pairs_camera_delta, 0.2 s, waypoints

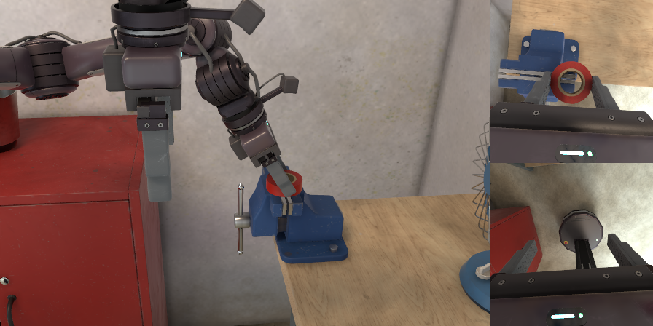R -84 -5 510, -1 89 46, 11 46 -88, 110. L 67 27 864, 49 75 45, 11 46 -88, 60. Camera 596, 1 -89 -47

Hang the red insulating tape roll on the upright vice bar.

R: position x=+0 y=+0 z=+0 rotation rx=+0.1 ry=+0.0 rz=+0.0 | L: position x=-40 y=-10 z=+26 rotation rx=-0.1 ry=-0.1 rz=+0.3 grip=-5
